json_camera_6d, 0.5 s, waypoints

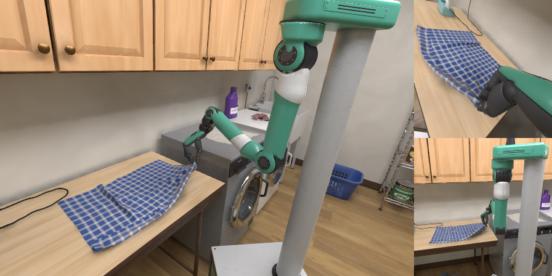R -69 120 1180, 9 97 23, -99 7 9, 0, tips 22 45 154, 30 63 155, 6 60 154. Camera 1393, 8 -93 -35
{"arm": {"position": [-0.069, 0.120, 1.180], "rotation": [-0.073, 0.240, -0.968, -0.993, 0.074, 0.093], "gripper": 0.000, "thumb": [0.022, 0.045, 0.154], "index": [0.030, 0.063, 0.155], "middle": [0.006, 0.060, 0.154]}}

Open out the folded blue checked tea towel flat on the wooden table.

{"arm": {"position": [-0.022, 0.174, 1.198], "rotation": [-0.237, 0.214, -0.947, -0.962, 0.087, 0.261], "gripper": 0.000, "thumb": [0.026, 0.081, 0.138], "index": [0.028, 0.039, 0.144], "middle": [0.007, 0.051, 0.149]}}
